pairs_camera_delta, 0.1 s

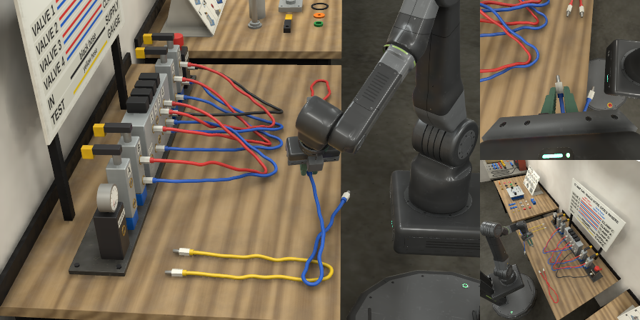R 156 20 1684, 0 45 89, 99 -9 5, 15. Base. Camera 1025, -5 -84 -54

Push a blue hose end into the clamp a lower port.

position x=-36 y=-8 z=-11 rotation rx=-0.1 ry=-11.6 rz=-7.0 grip=-15 | base forward=+0 left=+0 turn_left=+0.0
